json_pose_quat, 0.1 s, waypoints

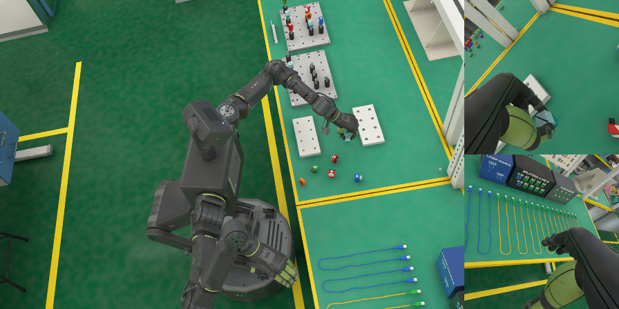R 319 -403 331, 0 0 -100, 94 -34 0, 96, tips 15 -12 123, 21 106 124, 4 106 125, -13 107 122, -28 104 102. L 518 265 64, 0 0 -100, -100 0 0, 7, tips 15 -30 124, 16 -60 125, 7 -44 63, -10 -41 57, -21 -40 52. Camera 519 -871 1750, -24 51 -83, 97 15 -19
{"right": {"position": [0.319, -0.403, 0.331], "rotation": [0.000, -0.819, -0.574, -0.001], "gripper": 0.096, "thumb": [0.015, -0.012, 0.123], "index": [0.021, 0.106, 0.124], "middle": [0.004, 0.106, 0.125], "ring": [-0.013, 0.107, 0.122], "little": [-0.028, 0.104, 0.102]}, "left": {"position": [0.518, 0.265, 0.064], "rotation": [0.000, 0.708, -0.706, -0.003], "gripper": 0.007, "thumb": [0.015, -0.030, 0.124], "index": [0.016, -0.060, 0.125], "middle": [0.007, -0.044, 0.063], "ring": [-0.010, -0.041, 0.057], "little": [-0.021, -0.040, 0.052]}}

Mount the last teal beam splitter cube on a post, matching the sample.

{"right": {"rotation": [-0.001, -0.819, -0.574, -0.002]}, "left": {"position": [0.506, 0.291, 0.071], "rotation": [0.001, 0.668, -0.744, 0.000], "gripper": 0.000, "thumb": [0.016, -0.044, 0.120], "index": [0.018, -0.046, 0.121], "middle": [0.007, -0.045, 0.063], "ring": [-0.010, -0.042, 0.056]}}
